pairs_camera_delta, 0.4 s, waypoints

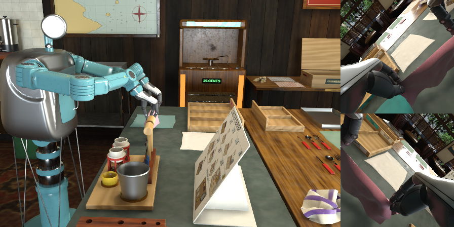R -99 20 1549, -1 96 27, 100 2 -3, 0, tips 12 37 124, 21 48 125, 4 52 125. L -88 -34 1735, 0 95 30, -99 -4 13, 0, tips 17 -43 124, 21 -59 124, 4 -52 126. Base. Camera 601, 1 -96 -28

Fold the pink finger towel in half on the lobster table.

R: position x=-27 y=+3 z=+3 rotation rx=+0.0 ry=-0.1 rz=+0.2 thumb thumb_x=+5 thumb_y=+15 thumb_z=-5 index index_x=-1 index_y=-10 index_z=-4 middle middle_x=+0 middle_y=-4 middle_z=-2 | L: position x=-24 y=+5 z=+3 rotation rx=+0.0 ry=+0.0 rz=+0.1 thumb thumb_x=+0 thumb_y=-12 thumb_z=-5 index index_x=+0 index_y=+5 index_z=-1 middle middle_x=+1 middle_y=+7 middle_z=-3
